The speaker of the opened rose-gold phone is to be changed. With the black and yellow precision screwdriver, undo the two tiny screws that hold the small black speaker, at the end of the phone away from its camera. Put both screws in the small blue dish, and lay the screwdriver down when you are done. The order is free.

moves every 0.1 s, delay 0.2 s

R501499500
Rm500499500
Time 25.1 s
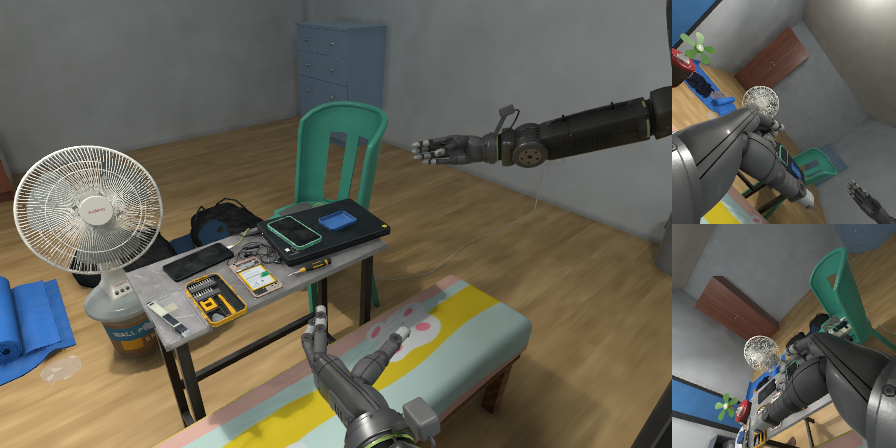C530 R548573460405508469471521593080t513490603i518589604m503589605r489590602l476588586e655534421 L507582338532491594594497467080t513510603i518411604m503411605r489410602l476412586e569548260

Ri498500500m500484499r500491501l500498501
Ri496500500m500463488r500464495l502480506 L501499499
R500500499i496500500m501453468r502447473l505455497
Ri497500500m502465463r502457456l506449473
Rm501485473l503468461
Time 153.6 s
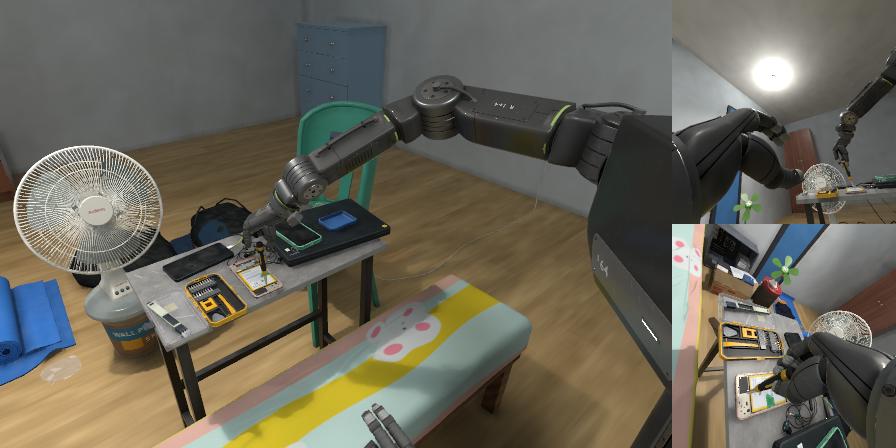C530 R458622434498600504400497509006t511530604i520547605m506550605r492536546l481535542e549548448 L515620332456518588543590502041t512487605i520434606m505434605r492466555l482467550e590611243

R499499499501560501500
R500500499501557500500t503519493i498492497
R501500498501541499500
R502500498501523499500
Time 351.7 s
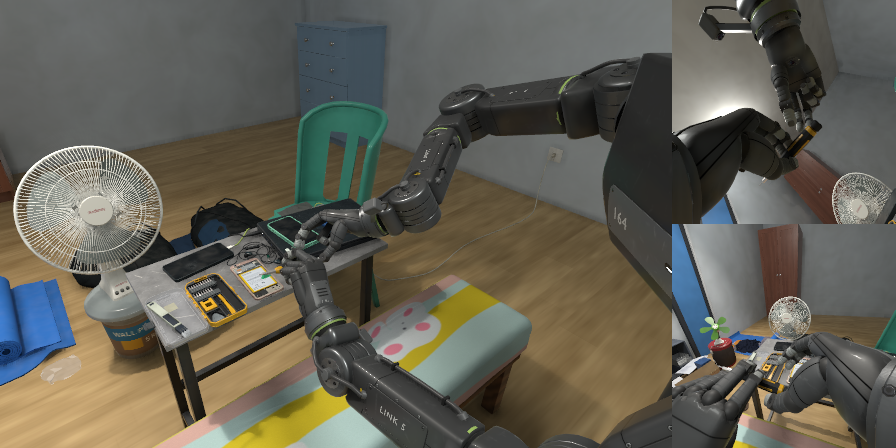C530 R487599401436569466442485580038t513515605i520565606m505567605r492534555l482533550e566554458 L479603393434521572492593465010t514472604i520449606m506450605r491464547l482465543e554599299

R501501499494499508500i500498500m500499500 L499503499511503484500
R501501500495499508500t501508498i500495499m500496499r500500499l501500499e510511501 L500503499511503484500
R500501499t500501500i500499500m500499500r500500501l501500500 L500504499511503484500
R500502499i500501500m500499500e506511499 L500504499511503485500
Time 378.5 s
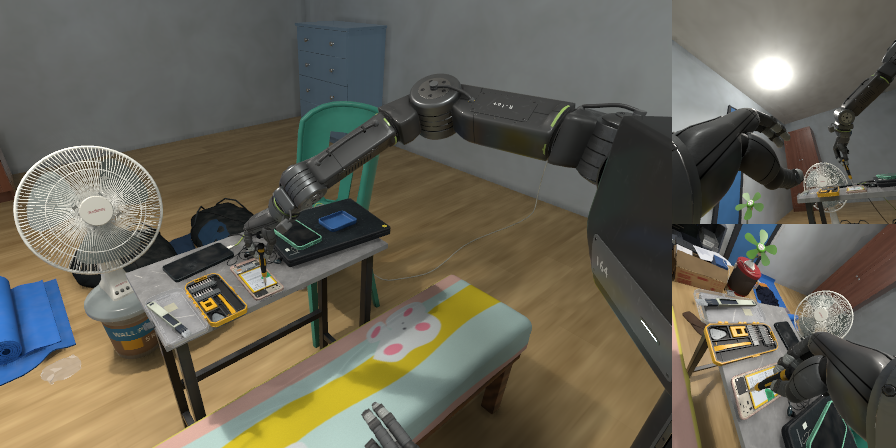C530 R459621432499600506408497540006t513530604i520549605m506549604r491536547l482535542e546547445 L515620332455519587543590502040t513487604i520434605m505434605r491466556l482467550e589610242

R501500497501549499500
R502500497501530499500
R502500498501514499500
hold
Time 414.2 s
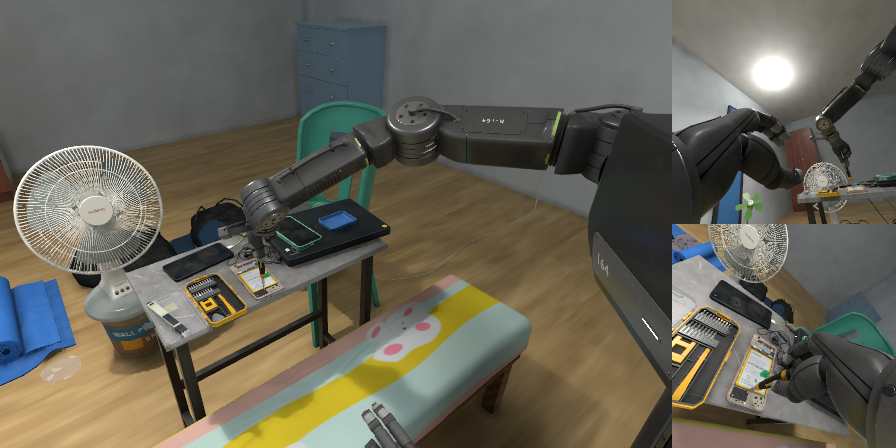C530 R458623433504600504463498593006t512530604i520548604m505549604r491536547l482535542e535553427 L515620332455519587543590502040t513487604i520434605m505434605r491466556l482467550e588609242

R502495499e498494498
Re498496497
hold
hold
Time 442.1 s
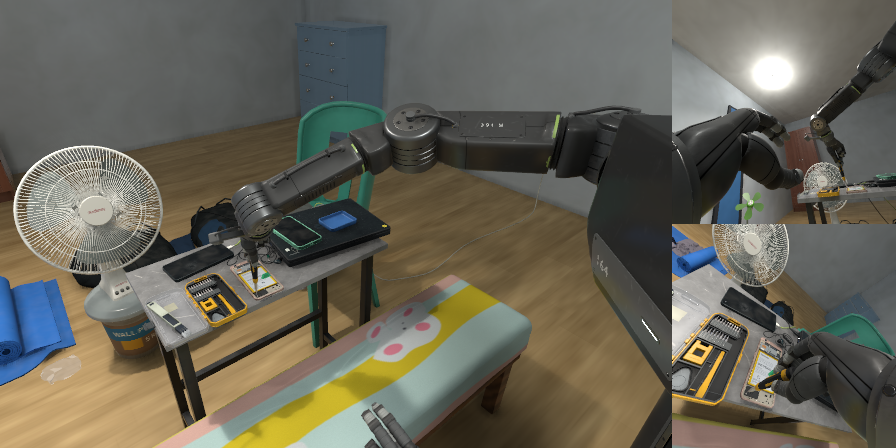C530 R455622427503600505464496593006t512530604i519549605m505549604r491536547l482535542e533555423 L515620332455519587543590502040t513487604i520434605m505434605r491466556l482467550e588609241

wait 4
R502501500
R502502500
R502503500
R502503500
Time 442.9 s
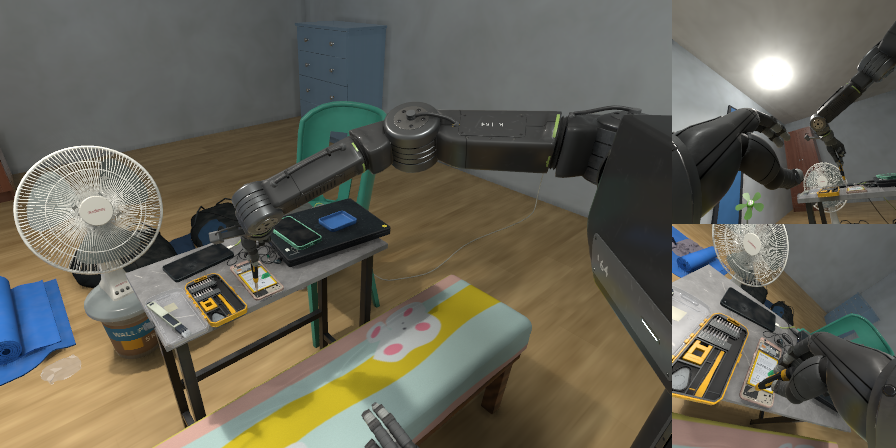C530 R456622427503600505464496593006t512530604i519549605m505549604r491536547l482535542e533554423 L515620332455519587543590502040t513487604i520434605m505434605r491466556l482467550e588609241

R501503500
R501502500
hold
R501502500
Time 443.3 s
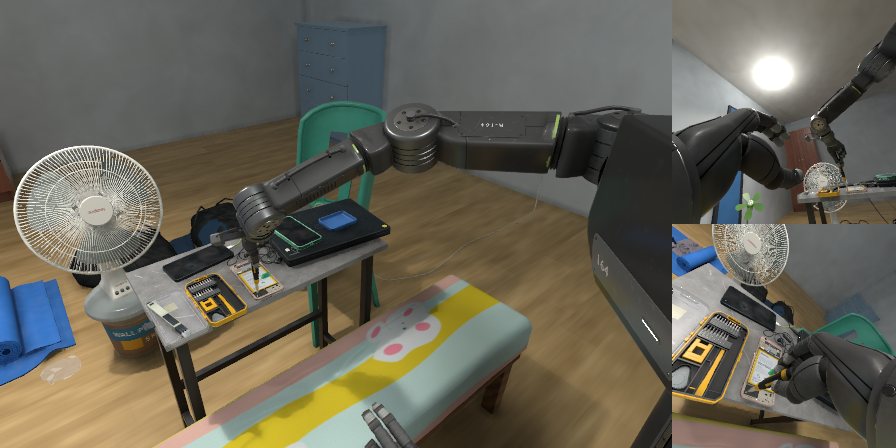C530 R456622427503600505464496593006t512530604i519549605m505549604r491536547l482535542e533555423 L515620332455519587543590502040t513487604i520434605m505434605r491466556l482467550e588609241

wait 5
R501502500500488499500
R501502500500476499500e509490521
R501502500500467500500
R502501500500464500500
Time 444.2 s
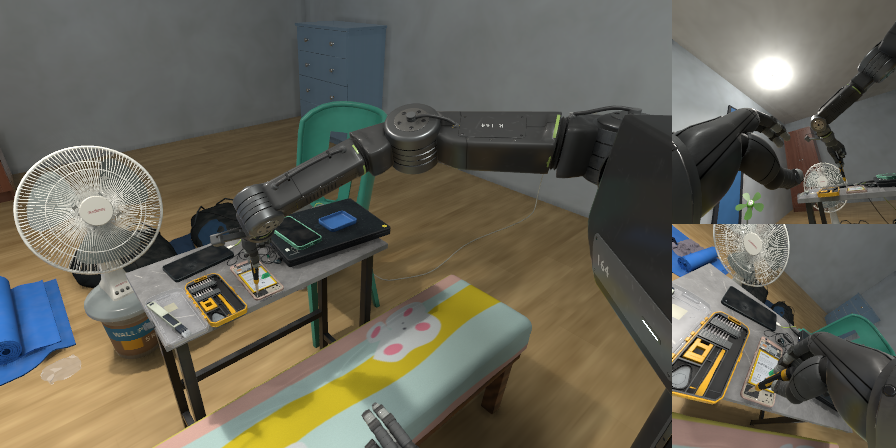C530 R456623427503600505461496592006t512530604i519549605m505549604r491536547l482535542e533555424 L515620332455519587543590502040t513487604i520434605m505434605r491466556l482467550e588609241

R502501500499462500500
R502501500499464500500
R502501500499474500500
hold
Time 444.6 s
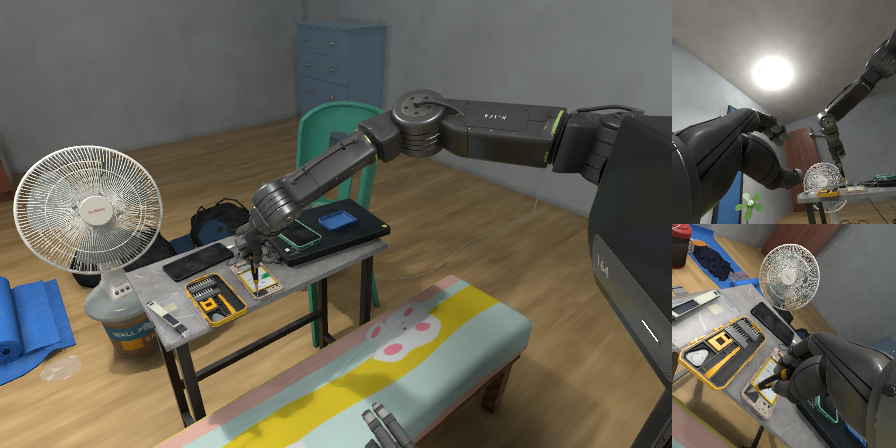C530 R455623427501600507429496570006t512530604i519549605m505549604r491536547l482535542e538551433 L515620332455519587543590502040t513487604i520434605m505434605r491466556l482467550e588610241

hold
hold
R501501500500499500500
hold
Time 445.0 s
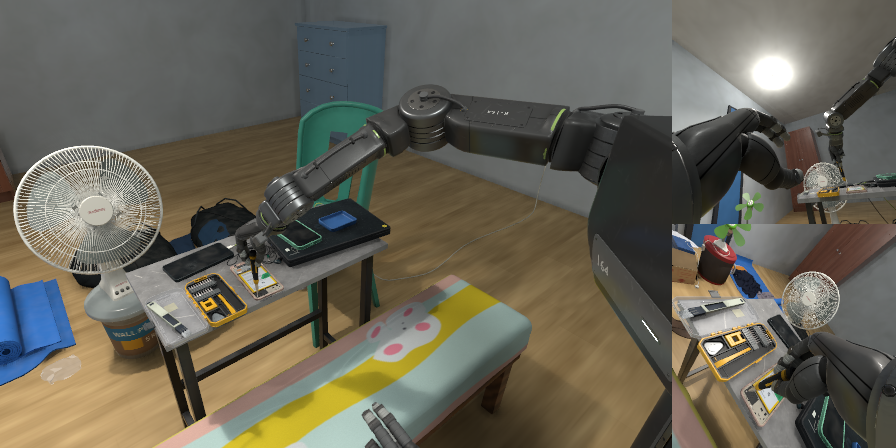C530 R456623427499600506415496553006t512530604i519549605m505549604r491536547l482535542e541550439 L515620332455519587543590502040t513487604i520434605m505434605r491466556l482467550e588610241

R501502500500493500500
R501502500500482500500
R501502500500472500500e510498514
R501501501500466500500
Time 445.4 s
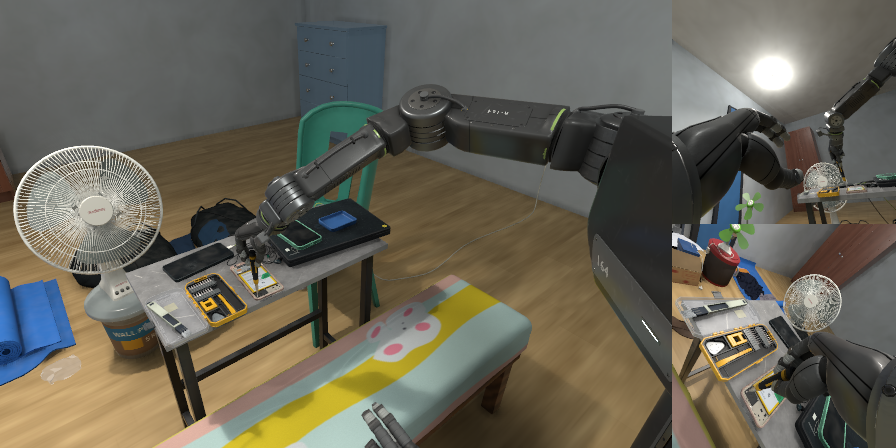C530 R456623427499600506413496549006t512530604i519549605m505549604r491536547l482535542e541550439 L515620332455519587543590502040t513487604i520434605m505434605r491466556l482467550e588610241

R501501501500463500500
R501501501499462500500
R501501501499469501500
R501501501499480501500
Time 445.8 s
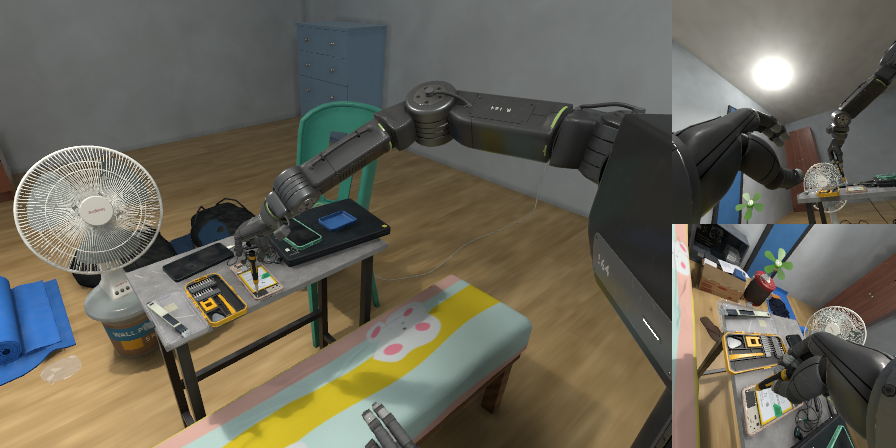C530 R456623427497600506401497512006t512530604i519548605m505549604r491536547l482535542e545550444 L515620332455519587543590502040t513487604i520434605m505434605r491466556l482467550e588609242

R501501501500491501500t503516494m500492496
R501501500
hold
hold
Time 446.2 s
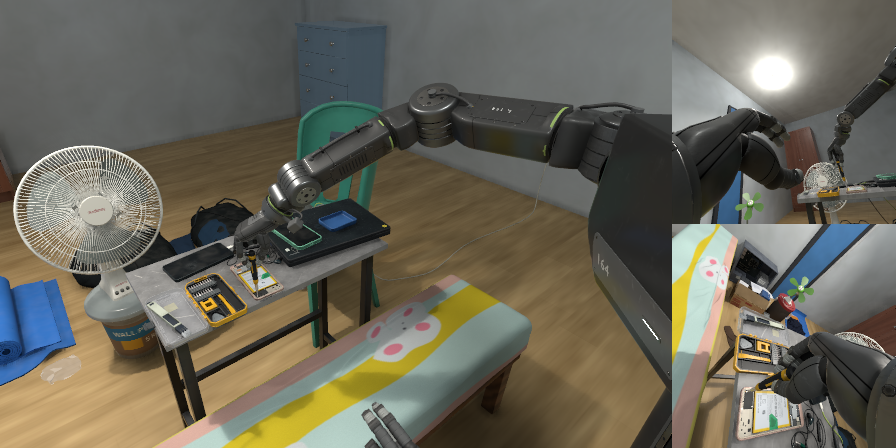C530 R455623427495600505401496490006t512530604i519549605m505549604r491536547l482535542e547551446 L515620332455519587543590502040t513487604i520434605m505434605r491466556l482467550e588609242

R501501500500488500500
R501502500500476499500
R501502500500467500500
R501502500499463500500
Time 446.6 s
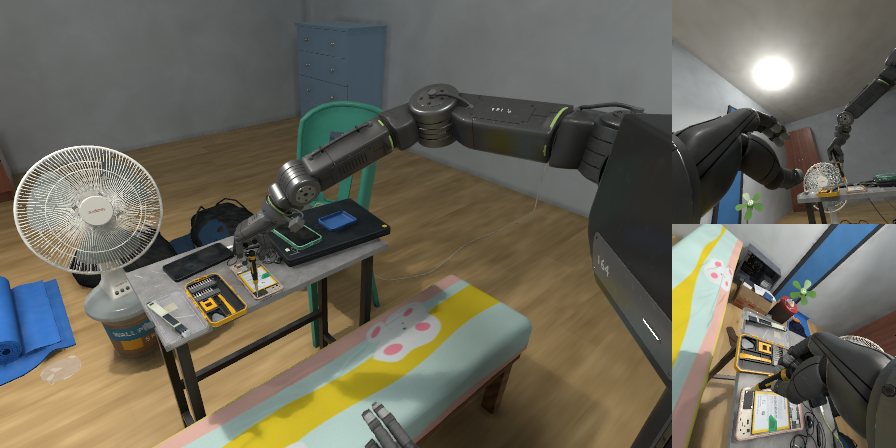C530 R455623427496600505401496483006t512530604i519549605m505549604r491536547l482535542e547551446 L515620332455519587543590502040t513487604i520434605m505434605r491466556l482467550e588609242

R501501500499462500500
R502501500499464501500
R502502499499474501500
hold
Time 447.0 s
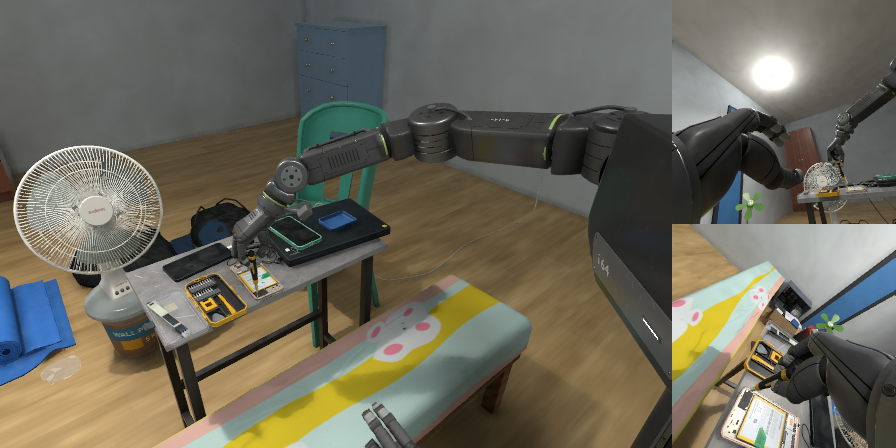C530 R455623427495600503413497450006t513530604i519549605m505549604r491536547l482535542e547559446 L515620332455519587543590502040t513487604i520434605m505434605r491466556l482467550e588609242

R502501499499494500500
hold
hold
hold
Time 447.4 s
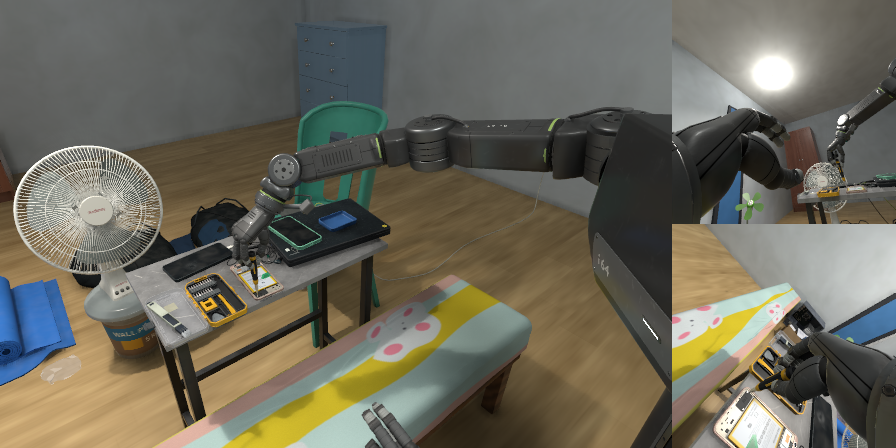C530 R455623427494600501427496432006t513530604i519549605m505549604r491536547l482535542e545563442 L515620332455519587543590502040t513487604i520434605m505434605r491466556l482467550e588609242

hold
R501498500
R501495500500503500500
R500494500501518500500
R501495499501535500500e510473517
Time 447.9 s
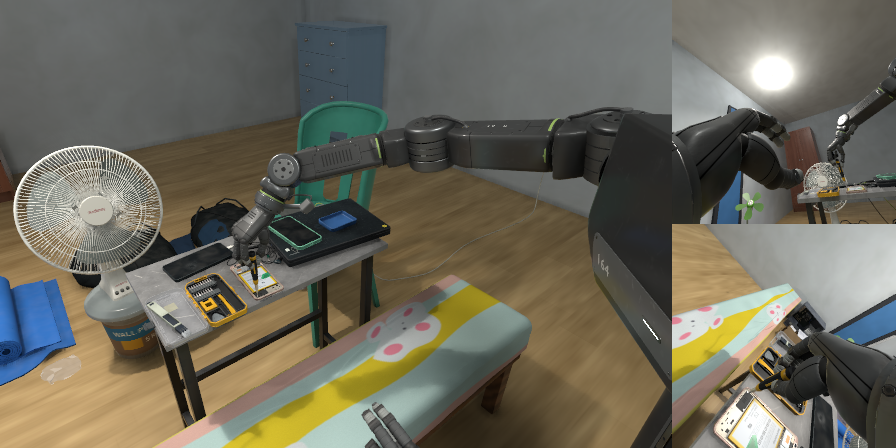C530 R455623427494600501427496431006t513530604i519549605m505549604r491536547l482535542e545564442 L515620332455519587543590502040t513487604i520434605m505434605r491466556l482467550e588609242

R502497498501545500500
R503499498500548501500t501517494e500464504
R503499498499548501500e498479499 Le500500500
R501499498499553502500
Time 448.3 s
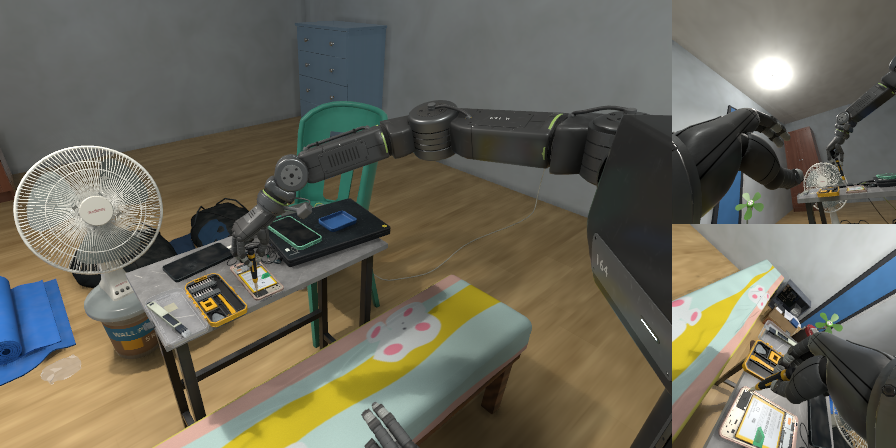C530 R455622427496600505410498457006t513530604i519549605m505549604r491536547l482535542e548557447 L515620332455519587543590502040t513487604i520434605m505434605r491466556l482467550e588609241

R499498499500559502500
R498497500501565503500
R498497500502567503500
R499498500502568502500e466508449
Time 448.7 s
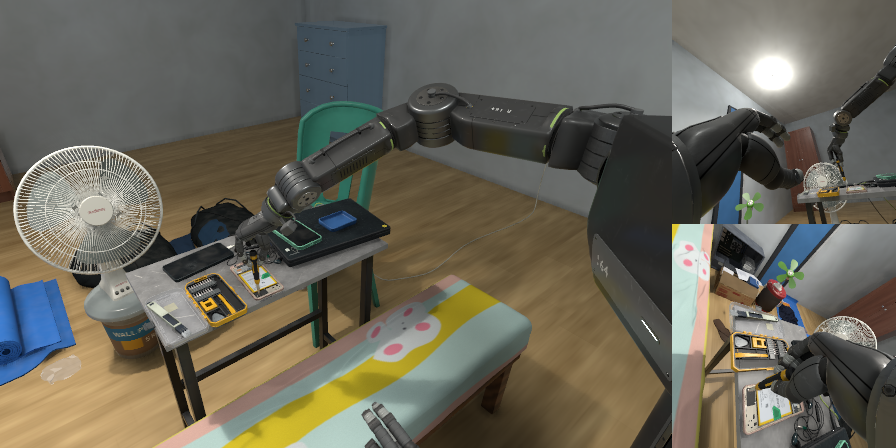C530 R456622426499600506401498515006t512530604i519548605m505549604r491536547l482535542e546551445 L515620332455519587543590502040t513487604i520434605m505434605r491466556l482467550e588609241

R501500499502568501500e465508437
R501500498501553500500
R502499497501532500500
hold
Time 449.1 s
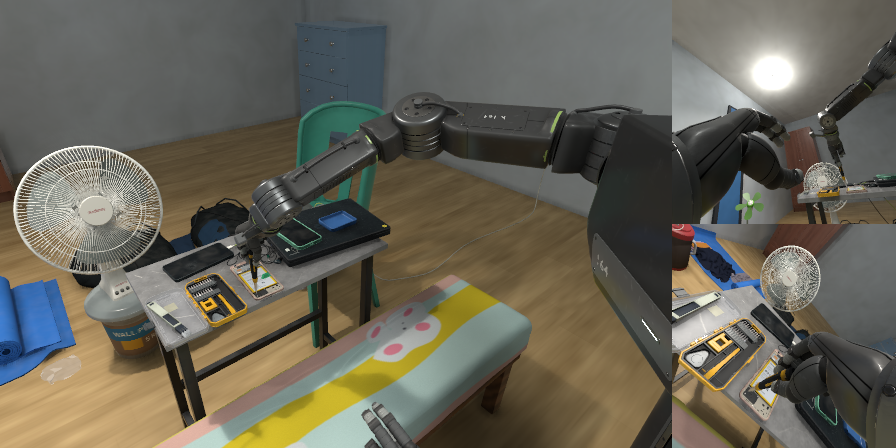C530 R455622427501600506439496579006t512530604i519548605m505549604r491536547l482535542e537553431 L515620332455519587543590502040t513487604i520434605m505434605r491466556l482467550e588609241

hold
hold
hold
hold
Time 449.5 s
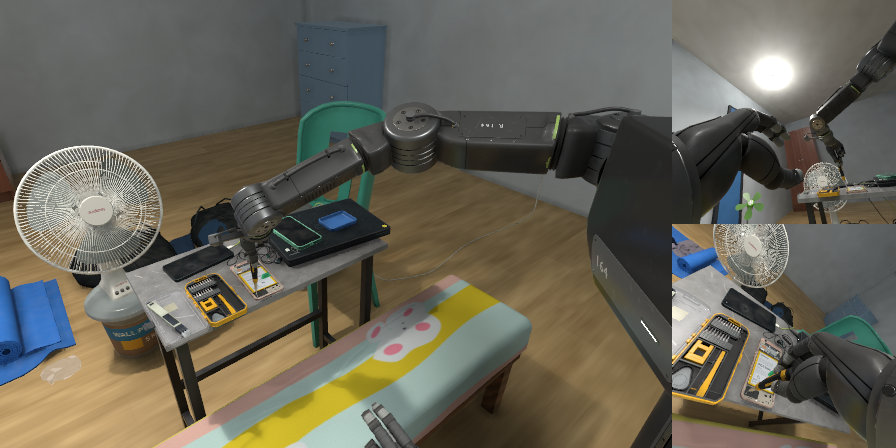C530 R455622426503600507463495593006t512530604i519548605m505549604r491536547l482535542e533554422 L515620332455519587543590502040t513487604i520434605m505434605r491466556l482467550e588610241

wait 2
R503488502500500501500
R506479505498499504500e506479516 Le499499500
R513482512496498509500e516474534
R521493518492497514500
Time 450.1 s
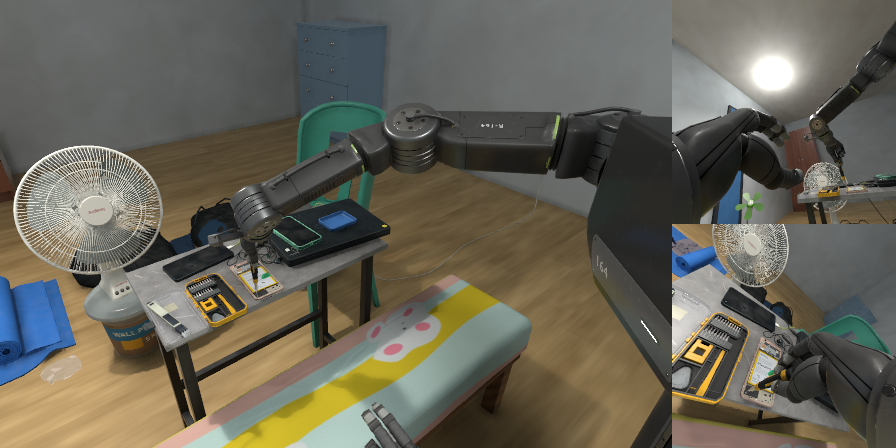C530 R455622426503600507463495593006t512530604i519548605m505549604r491536547l482535542e533554422 L515620332455519587543590502040t513487604i520434605m505434605r491466556l482467550e588610241

R526503523490496516500
R528507524489496518500
R529508524489496518500
R529508524489496519500
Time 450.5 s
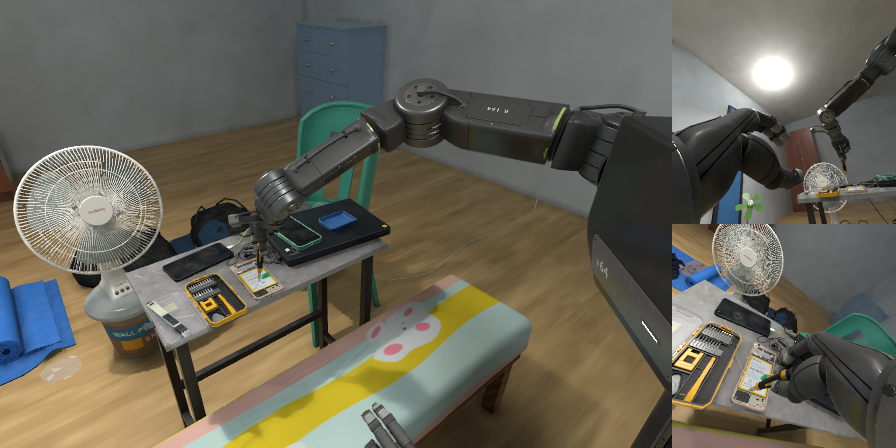C530 R460617431489599500461496592006t512530604i519548605m505549604r491536547l482535542e540547436 L515620332455519587543590502040t513487604i520434605m505434605r491466556l482467550e588610241

R528509524489495519500
R528510523489495519500
R528510523489495519500
R528509523489495519500
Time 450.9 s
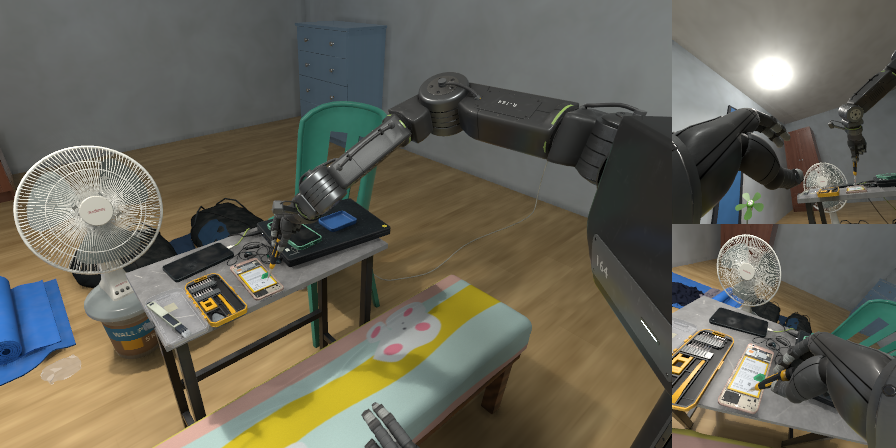C530 R468620438471595489458498591006t512530604i519548605m505549604r491536547l482535542e555548453 L515620332455519587543590502040t513487604i520434605m505434605r491466556l482467550e588610241

R528509524489495519500
R527510524489495519500
R526513523489496518500
R524517520491496516500
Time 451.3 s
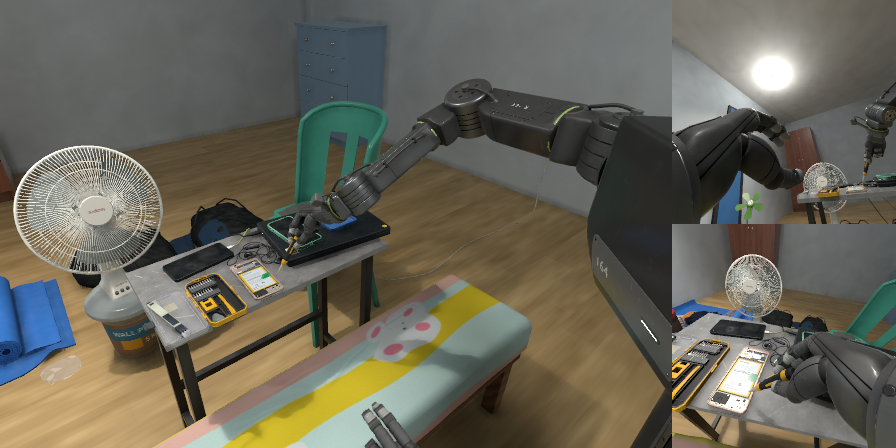C530 R477623447450583474452500588006t512530604i519548605m505549604r491536547l482535542e571553464 L515620332455519587543590502040t513487604i520434605m505434605r491466556l482467550e588610241

R518522514494497511500e522523504
R510524507e511521500
R505519502
hold
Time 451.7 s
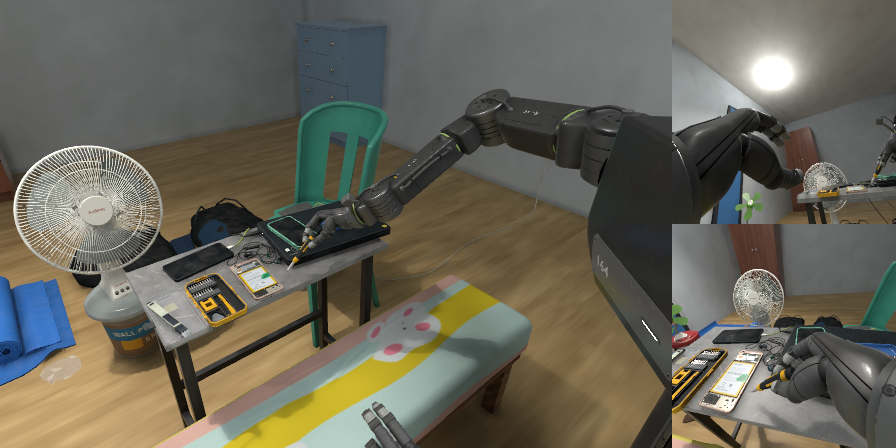C530 R484628454438569463449500586006t512530604i519548605m505548604r491536547l482535542e584560469 L515620332455519587543590502040t513487604i520434605m505434605r491466556l482467550e588610241

R501503500
hold
hold
hold
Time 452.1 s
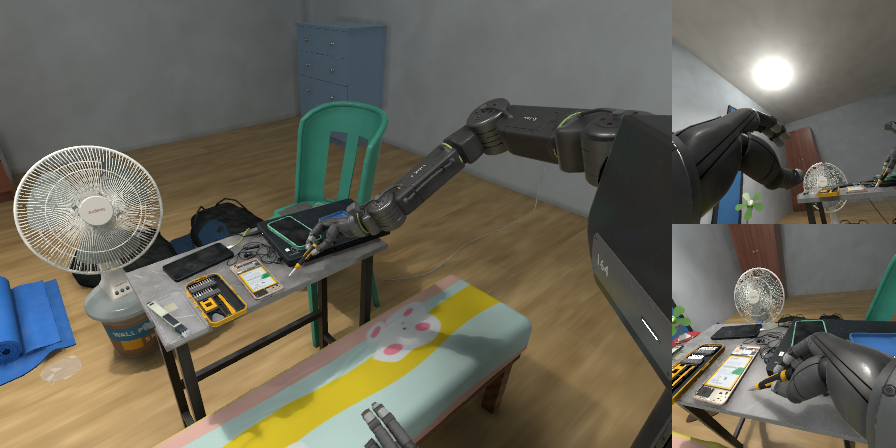C530 R485633454437567461448500585006t512530604i519548605m505548604r491536547l482535542e585563468 L515620332455519587543590502040t513487604i520434605m505434605r491466556l482467550e588609241

hold
Rt503518493m499493497
R500498499
hold
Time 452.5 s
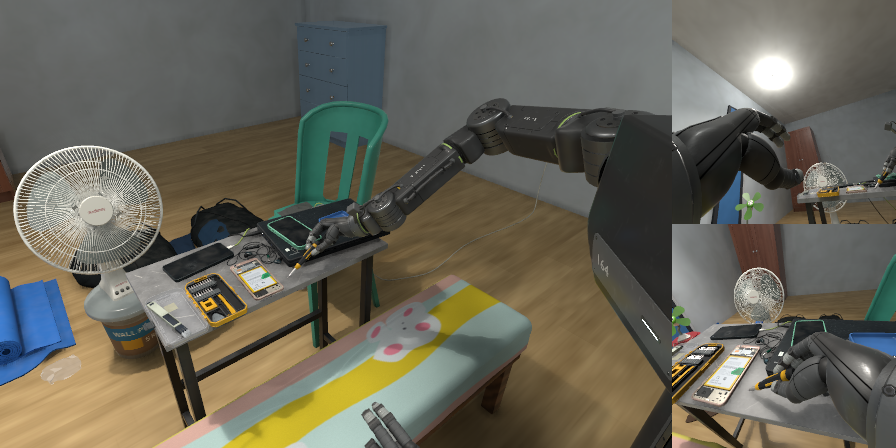C530 R485633454437567462448500585006t512530604i519548605m505549604r491536547l482535542e585563468 L515620332455519587543590502040t513487604i520434605m505434605r491466556l482467550e588609241

hold
R500499499
hold
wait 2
R501501500501500498500t502513496i500494498m501496499
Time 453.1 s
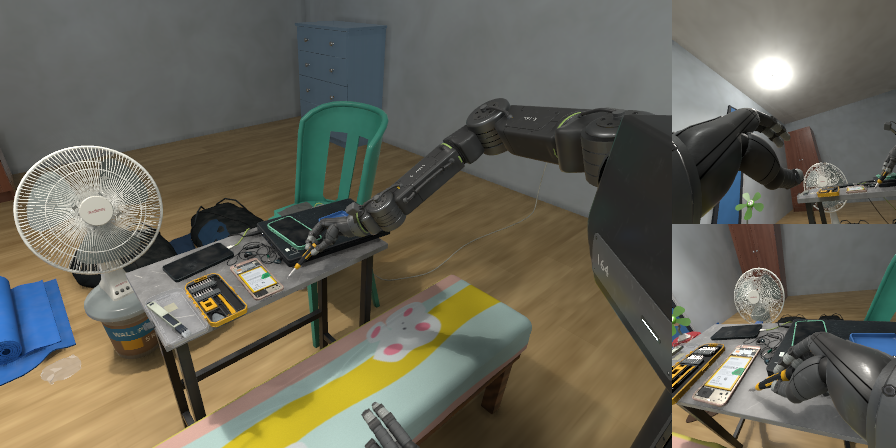C530 R484633454437567462448500585006t512530604i519548605m504548604r491536547l482535542e584563468 L515620332455519587543590502040t513487604i520434605m505434605r491466556l482467550e588609241

R502503500502500496500t502509497i500495498m501497499
R503504501504500494500t501507498i500497499m501498499
R503504501505500492500t501505498i499498499m500498499e496500499
R504505501506500491500t500504499m500498499l500500501
R504505500506500490500t501503499m500498499r500499501
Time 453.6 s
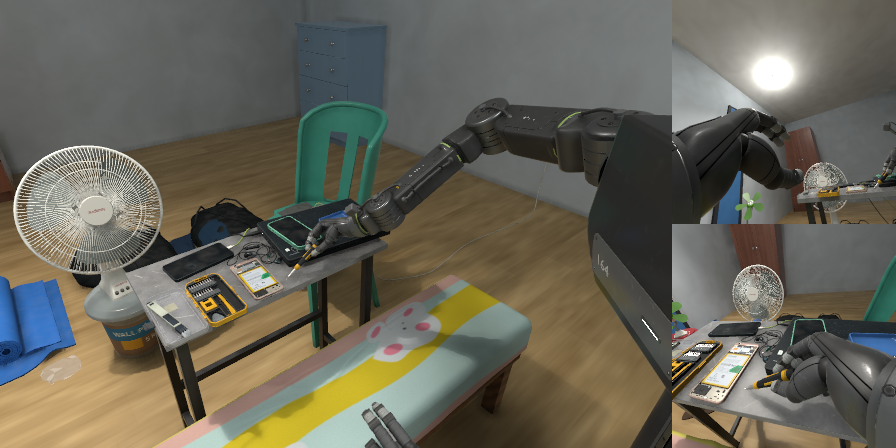C530 R485634454439570463448500585007t512530604i520549605m505549605r491536547l482535542e584563468 L515620332455519587543590502040t513487604i520434605m505434605r491466556l482467550e588609241

R504506500506500489500i499498500m500499499l501499502
R504506500506500489500t501503499i500499500r500499502
R504507501507500488500l501499502
R503507501507500488500t500503499r500500502
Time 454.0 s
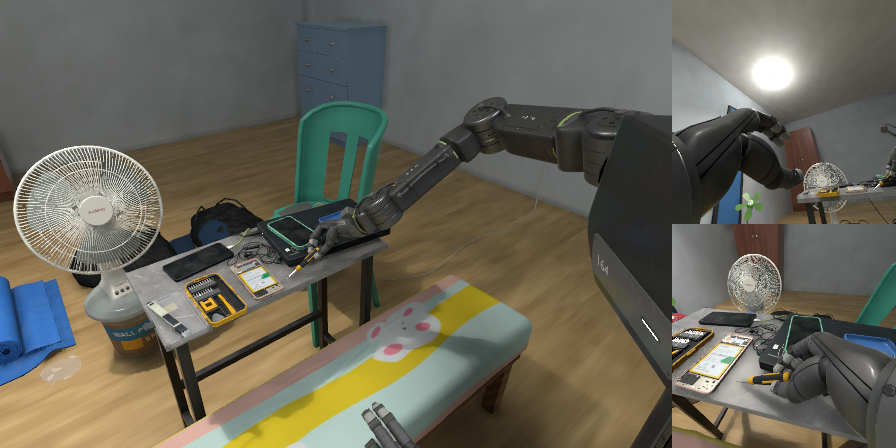C530 R486636455447579468448500585008t513529604i520549605m505550605r491536548l482535543e582562468 L515620332455519587543590502040t513487604i520434605m505434605r491466556l482467550e588609241

R503507500507500489500
R502507499507500489500l500500501
R502508499507500489500
R501507499506500489500t500503499r500499501
